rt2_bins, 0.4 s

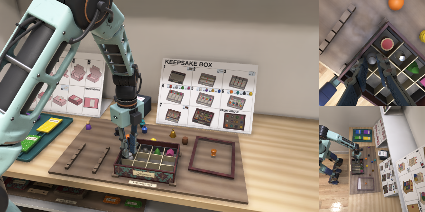R 489 -43 69, 0 0 -100, 92 -38 0, 22. Base. Camera -121 -385 626, 82 31 -48, 36 -93 2

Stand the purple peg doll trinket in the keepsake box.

0 139 152 159 127 128 98 206 128 128 128
